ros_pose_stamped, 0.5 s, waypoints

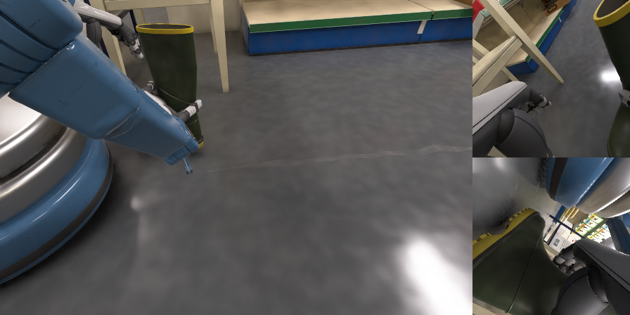R 507 -230 192, 90 43 -9, -44 90 -1, 121, tips 23 -7 177, 31 136 178, 7 135 178, -17 139 173, -38 132 153. L 475 17 277, 0 0 -100, -100 0 0, 136, tips 21 15 175, 30 -148 177, 6 -149 178, -18 -150 173, -40 -147 146. Camera 86 -883 613, 54 52 -67, 66 -75 -5
right_pose: {position: {x: 0.5069, y: -0.2299, z: 0.1921}, orientation: {x: -0.167, y: 0.719, z: 0.149, w: 0.659}}
right_gripper: {position: 0.1213}
right_thumb: {thumb_x: 0.0230, thumb_y: -0.0072, thumb_z: 0.1768}
right_index: {index_x: 0.0306, index_y: 0.1360, index_z: 0.1782}
right_middle: {middle_x: 0.0067, middle_y: 0.1349, middle_z: 0.1781}
right_ring: {ring_x: -0.0170, ring_y: 0.1392, ring_z: 0.1731}
right_little: {little_x: -0.0385, little_y: 0.1322, little_z: 0.1529}
left_pose: {position: {x: 0.4753, y: 0.0169, z: 0.2772}, orientation: {x: -0.707, y: 0.707, z: 0.002, w: 0.001}}
left_gripper: {position: 0.1363}
left_thumb: {thumb_x: 0.0214, thumb_y: 0.0155, thumb_z: 0.1753}
left_index: {index_x: 0.0299, index_y: -0.1485, index_z: 0.1770}
left_middle: {middle_x: 0.0056, middle_y: -0.1490, middle_z: 0.1779}
left_ring: {ring_x: -0.0178, ring_y: -0.1498, ring_z: 0.1727}
left_little: {little_x: -0.0398, little_y: -0.1471, little_z: 0.1458}

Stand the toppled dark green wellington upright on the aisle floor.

right_pose: {position: {x: 0.5155, y: -0.2027, z: 0.1823}, orientation: {x: -0.188, y: 0.697, z: 0.177, w: 0.669}}
right_gripper: {position: 0.1066}
right_thumb: {thumb_x: 0.0187, thumb_y: 0.0277, thumb_z: 0.1789}
right_index: {index_x: 0.0290, index_y: 0.1176, index_z: 0.1799}
right_middle: {middle_x: 0.0066, middle_y: 0.1256, middle_z: 0.1779}
right_ring: {ring_x: -0.0171, ring_y: 0.1351, ring_z: 0.1739}
right_little: {little_x: -0.0396, little_y: 0.1347, little_z: 0.1519}
left_pose: {position: {x: 0.4753, y: 0.0169, z: 0.2775}, orientation: {x: -0.707, y: 0.707, z: 0.001, w: 0.000}}
